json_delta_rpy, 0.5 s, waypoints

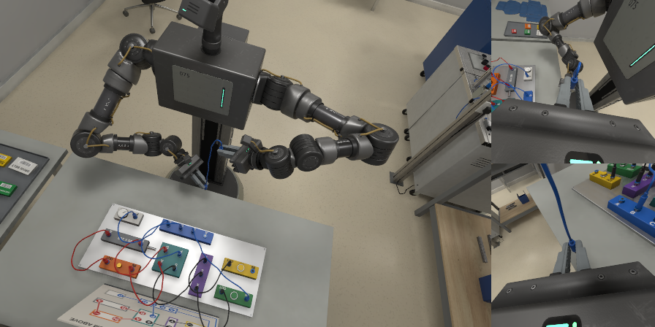R 312 79 892, 34 79 -50, 92 -40 0, 11. L 342 142 1214, -28 -82 -50, -95 32 0, 12. Base. Camera 885 224 1986, -56 0 -83, -24 96 16

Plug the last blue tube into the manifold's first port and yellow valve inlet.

{"right": {"position": {"x": 90.5, "y": 54.7, "z": 40.1}, "rotation": {"roll": 0.2, "pitch": 0.1, "yaw": -14.7}, "grip": 0.00}, "left": {"position": {"x": 116.9, "y": 62.7, "z": -132.0}, "rotation": {"roll": 0.0, "pitch": 0.2, "yaw": 18.8}, "grip": 0.00}}
